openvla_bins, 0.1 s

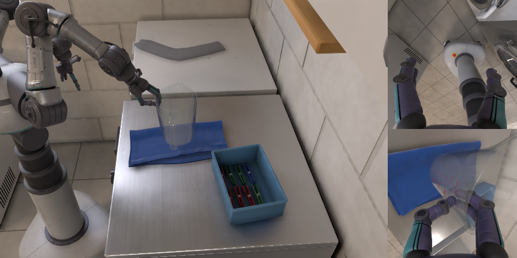R -110 -72 1014, 55 60 58, 83 -48 -30, 0, tips 0 -1 92, 8 9 96, -8 7 95. L -486 -181 1403, 0 73 68, 75 45 -48, 83, tips 0 50 96, 8 -49 97, -8 -49 97. Camera 1639, 0 -74 -68

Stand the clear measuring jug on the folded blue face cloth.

128 129 129 128 128 128 0 128 128 128 128 128 128 128 128 128 128 128 128 128 128 128 255 128 128 128 128 128 128 128 128 128
